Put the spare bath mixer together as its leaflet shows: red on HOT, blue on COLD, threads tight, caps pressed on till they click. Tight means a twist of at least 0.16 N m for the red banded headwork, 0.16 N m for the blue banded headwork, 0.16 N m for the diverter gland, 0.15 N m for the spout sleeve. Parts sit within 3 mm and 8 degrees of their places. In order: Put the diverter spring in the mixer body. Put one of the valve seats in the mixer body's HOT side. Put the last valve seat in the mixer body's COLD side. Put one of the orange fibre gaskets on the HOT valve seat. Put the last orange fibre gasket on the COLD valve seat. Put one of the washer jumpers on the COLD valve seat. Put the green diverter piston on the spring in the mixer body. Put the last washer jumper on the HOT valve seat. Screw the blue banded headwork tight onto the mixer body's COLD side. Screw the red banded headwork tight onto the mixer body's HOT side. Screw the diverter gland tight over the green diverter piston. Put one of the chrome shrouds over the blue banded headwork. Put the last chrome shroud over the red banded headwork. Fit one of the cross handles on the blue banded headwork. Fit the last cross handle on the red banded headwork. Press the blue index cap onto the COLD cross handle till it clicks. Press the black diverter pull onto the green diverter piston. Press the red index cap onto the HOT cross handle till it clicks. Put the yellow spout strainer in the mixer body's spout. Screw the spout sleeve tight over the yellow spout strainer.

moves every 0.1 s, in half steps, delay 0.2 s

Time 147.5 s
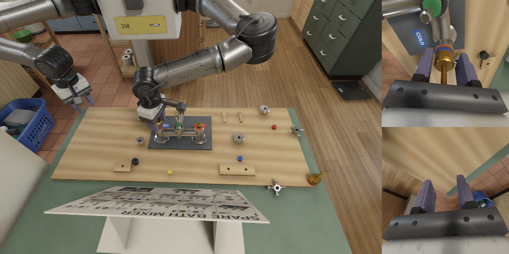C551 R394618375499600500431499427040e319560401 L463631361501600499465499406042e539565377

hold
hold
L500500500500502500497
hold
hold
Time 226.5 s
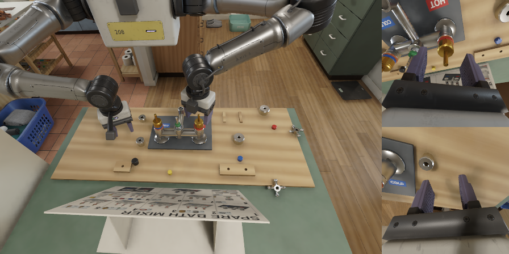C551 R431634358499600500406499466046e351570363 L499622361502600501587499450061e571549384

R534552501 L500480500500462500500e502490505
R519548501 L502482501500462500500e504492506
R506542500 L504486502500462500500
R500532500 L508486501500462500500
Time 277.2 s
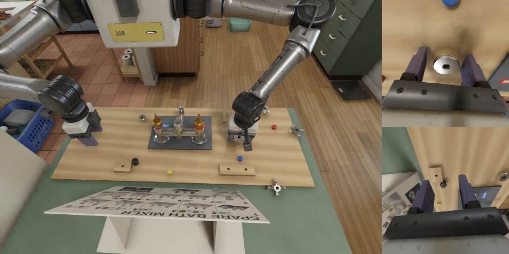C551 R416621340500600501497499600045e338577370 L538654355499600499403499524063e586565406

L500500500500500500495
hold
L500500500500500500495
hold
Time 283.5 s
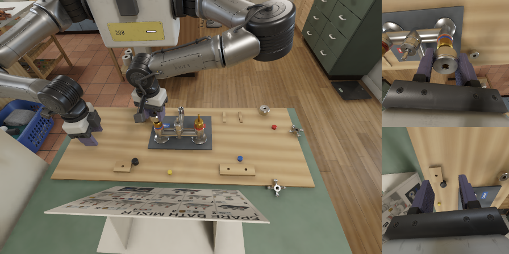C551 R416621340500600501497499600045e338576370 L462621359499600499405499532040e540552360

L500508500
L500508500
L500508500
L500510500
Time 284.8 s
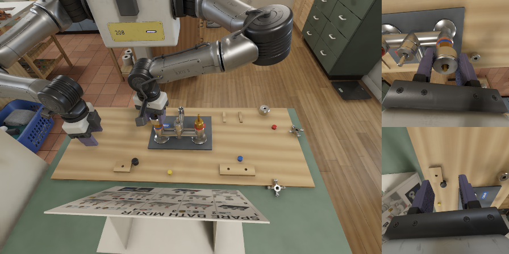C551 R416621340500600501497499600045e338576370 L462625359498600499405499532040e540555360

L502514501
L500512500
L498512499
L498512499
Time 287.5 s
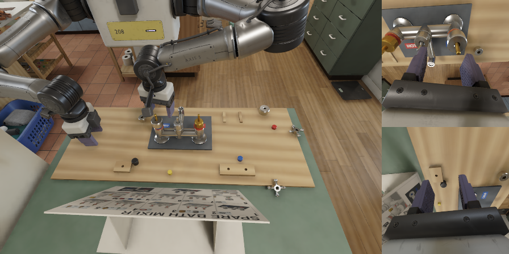C551 R416621340500600501497499600045e338576370 L470615360498600498404499530060e549549365

L595498505500492500500e583506576
L597500506500494500500e578510583
L596502508501496498500e573512585
L596504508501496498500e567516589
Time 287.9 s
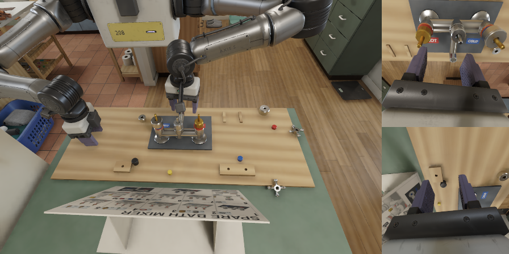C551 R416621340500600501497499600045e338576370 L491614361499600498403499523060e568549381

L595506505e560518590
L595508505
L594508509
L593510515
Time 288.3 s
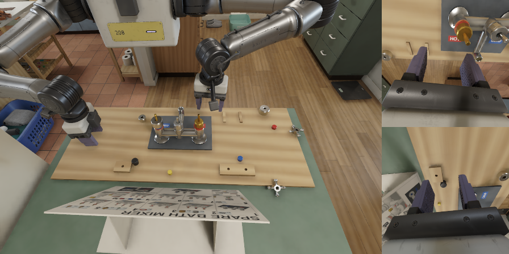C551 R416621340500600501497499600045e338576370 L512614362499600499402499520060e583552400

L590510524
L586512532500498500500
L584516537500494500500
L583520541501490498500e513534603
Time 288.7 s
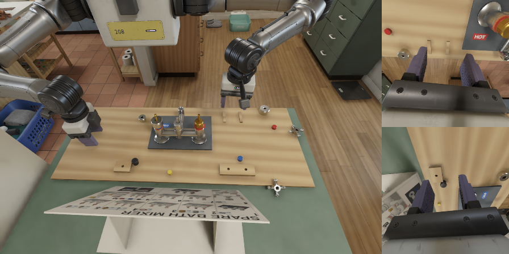C551 R416621340500600501497499600045e338576370 L532616366499600499402499520060e592557421

L580526547501486498500
L576532551500484500500
L572538552500482500500e495522595
L564548549500484500500e490522580
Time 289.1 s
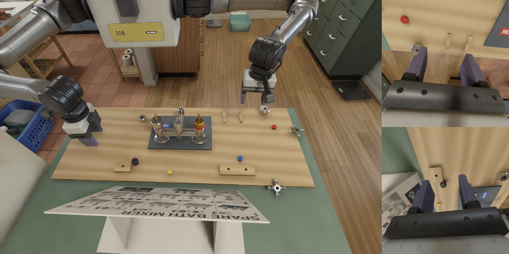C551 R416621340500600501497499600045e338577370 L550621375499600499401499513060e595564443

L556558547498486499500
L547566543499488497500
L536570534501492498500
L523568523
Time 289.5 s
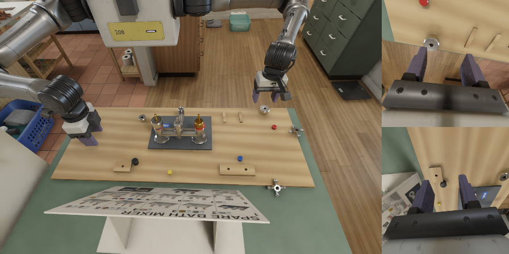C551 R416621340500600501497499600045e338576370 L565631386499600498400499502060e593568462

L515562515
L509552510e505486483
L505544504e508480471
L502534501e506482470
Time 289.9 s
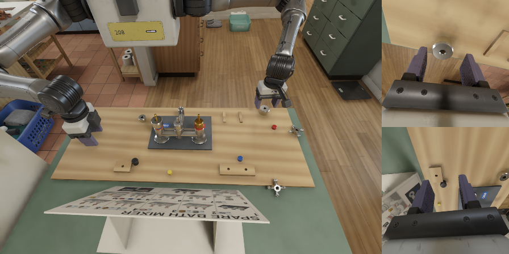C551 R416621340500600501497499600045e338576370 L570646392499600499400499498060e593568464

L500522500e504490480
L500512500e503492488
hold
hold
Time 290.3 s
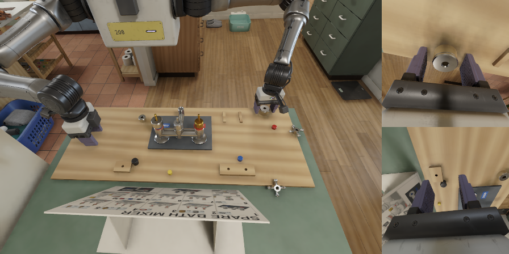C551 R416620340500600501497499600045e338576370 L571653392499600498400499498060e594564459

hold
hold
L500500500500500500495
hold
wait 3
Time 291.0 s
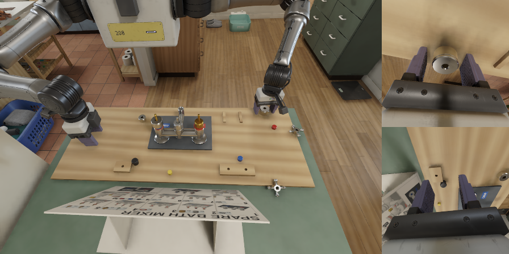C551 R416621340500600501497499600045e338576370 L571654392500600498400499498060e594564458

L500500500500500500495
hold
L500500500500500500495
hold
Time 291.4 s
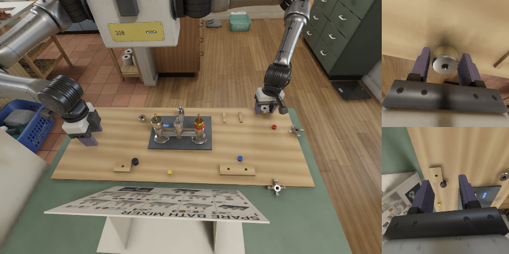C551 R416621340500600501497499600045e338576370 L571654392500600498400499498050e594564458

L500500500500500500495
hold
L500500500500500500495
hold
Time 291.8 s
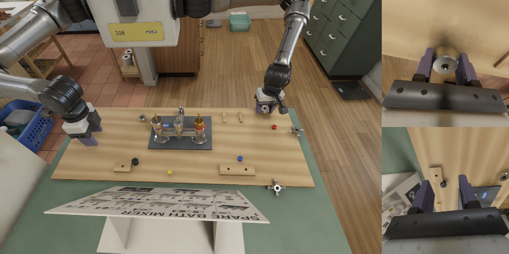C551 R416621340500600501497499600045e338576370 L571654392500600498400499498041e594564458

hold
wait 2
L500494500
L499484497
L499474497
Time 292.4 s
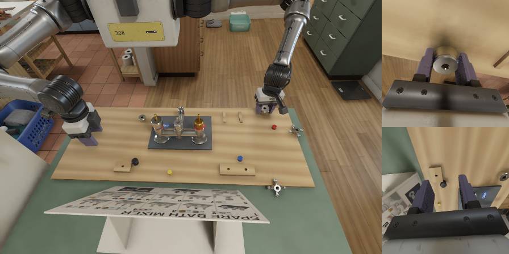C551 R416621340500600501497499600045e338576370 L571654392500600498400499498041e594564458

L500466496
L494456493
L489448489
L483440484
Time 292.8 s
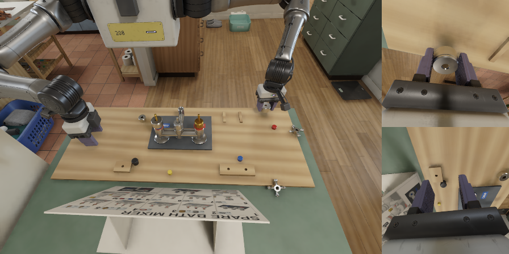C551 R416621340500600501497499600045e338576370 L571648392500600498400499498041e594563461

L475436481500502500500e499504502
L467438475500506500500e502506486
L460442472500508500500e504502474
L452448469500510500500
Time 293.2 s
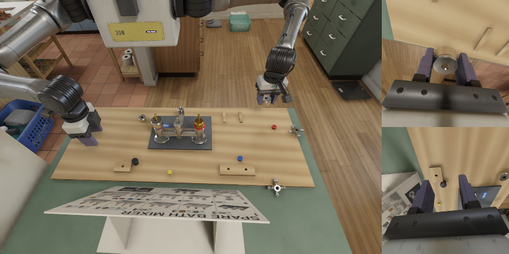C551 R416621340500600501497499600045e338576370 L567635388500600498400500499041e593563462

L448450468500512500500
L447456467502512501500
L444460468502514501500
L440466466500514500500
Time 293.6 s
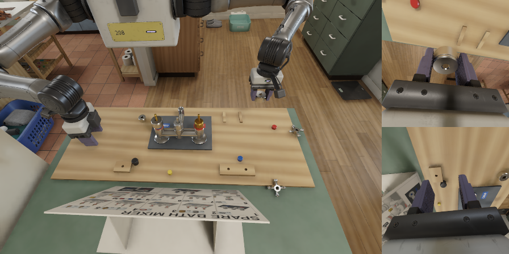C551 R416621340500600501497499600045e338576370 L556623381500600498400500507041e594563455

L440472466499512502500
L438476466499512502500
L436476467500510500500
L431480467500508500500
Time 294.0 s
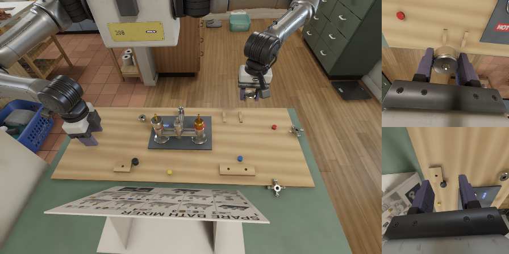C551 R416621340500600501497499600045e338576370 L543616374499600499401499517041e595562440

L431484469500508500500
L430488471e475484416
L427492472e472480412
L426494474499502502500
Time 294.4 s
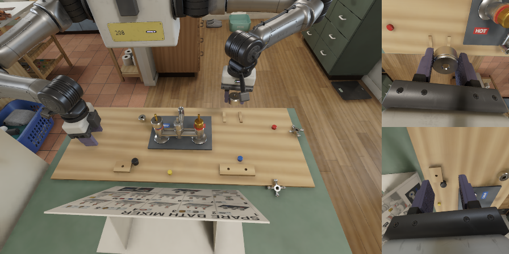C551 R416621340500600501497499600045e338576370 L528612367499600499403500523041e592560422

L428500476
L431502478
L434504481
L443512485e460494440
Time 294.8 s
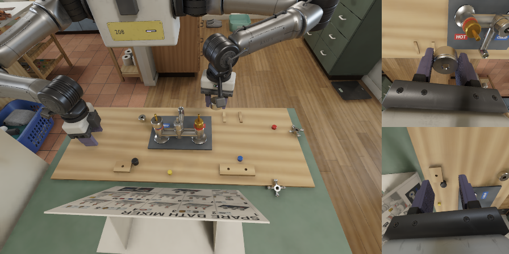C551 R416621340500600501497499600045e338576370 L512612362499600499403499524041e585557403

L455520488
L470524490
L483526495
L492524499
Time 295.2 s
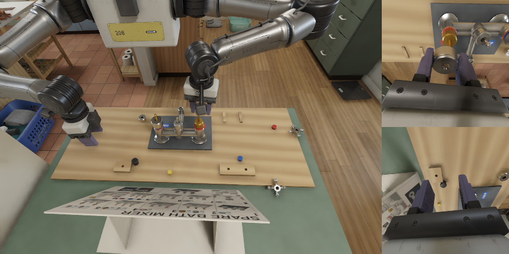C551 R416621340500600501497499600045e338576370 L501615358499600498403499524041e577556390

L498516499
L500508500
hold
hold
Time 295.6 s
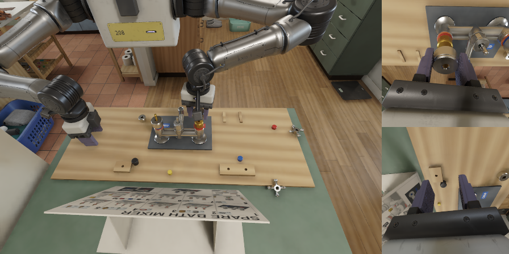C551 R416621340500600501497499600045e338576370 L499619358499600498403499524041e574558387

hold
L502504501
L502510501
L500512500
L498510499
L500510500
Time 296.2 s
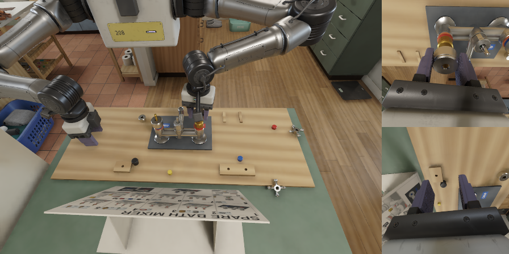C551 R416621340500600501497499600045e338576370 L500620358499600498403499524041e575559387

L500510500
L500510500
L500510500
L500508500
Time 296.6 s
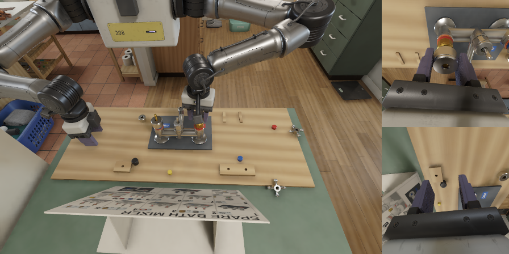C551 R416621340500600501497499600045e338576370 L499623358499600498403499524041e574560387

L500508500
hold
L500502500
hold
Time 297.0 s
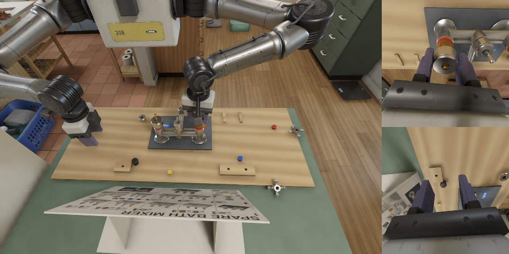C551 R416621340500600501497499600045e338576370 L499625358499600498403499524041e574561387

hold
L500504500
L500506500
L500510500
L501514498
